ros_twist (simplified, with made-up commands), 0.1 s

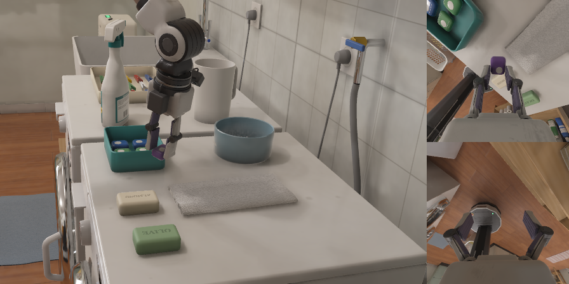R 679 -247 149, 0 0 -100, 0 -100 0, 96. L 431 607 105, -19 6 -98, 98 -4 -20, 30. Camera 948 -196 502, -42 83 -37, 88 47 6

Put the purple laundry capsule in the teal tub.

right_twist: {linear: {x: 0.000, y: 0.000, z: 0.000}, angular: {x: 0.00, y: 0.00, z: 0.00}}
right_gripper: {position: 0.096}
left_twist: {linear: {x: -0.159, y: 0.106, z: 0.000}, angular: {x: 0.19, y: 0.24, z: 0.99}}
left_gripper: {position: 0.029}
